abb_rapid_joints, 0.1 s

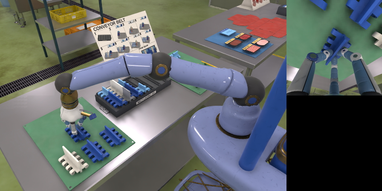R joints -42 67 16 40 -23 71 -34, 527 476 36, 14 -1 -99, 2 100 0, 11, tips 0 -13 147, 12 7 147, -12 7 147. Torso joints 530. Base. Camera -137 717 725, 56 -54 -62, -69 -72 0
MoveAbsJ [-42.4,66.8,16.4,39.6,-22.6,70.6,-33.7], vmax, fine, tool0;
g_MoveTo 10.5;
Set_thumb [0.0,-12.5,147.1];
Set_index [11.6,7.3,146.7];
Set_middle [-11.6,7.0,147.2];
Set_torso [530.0];
Set_base [0.0,0.0,0.0];

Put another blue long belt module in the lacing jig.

g_MoveTo 6.0;
Set_thumb [0.0,-13.0,146.8];
Set_index [11.1,6.8,146.7];
Set_middle [-6.1,3.5,146.7];
Set_base [0.0,-0.2,0.0];
